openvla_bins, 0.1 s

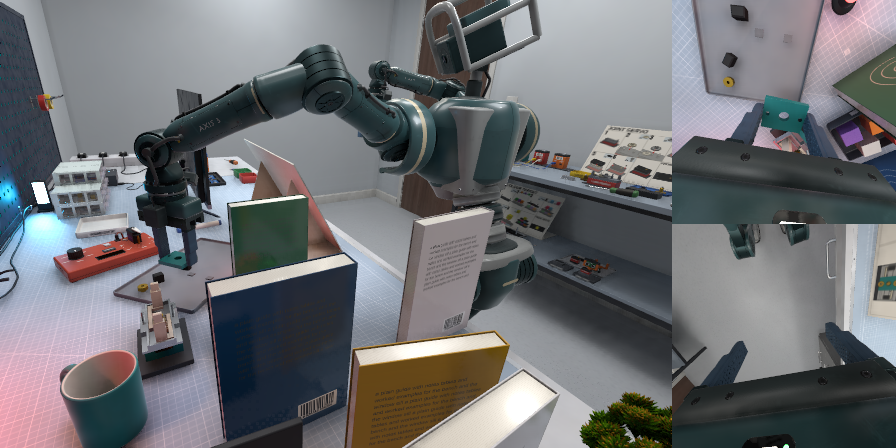R 139 -331 1211, -5 93 38, -86 15 -48, 110. L -311 62 652, -4 92 39, 94 16 -29, 56. Base. Camera 432, 5 -93 -38

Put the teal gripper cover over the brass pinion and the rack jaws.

128 128 128 128 128 128 255 128 125 118 129 115 122 106 128 128 128
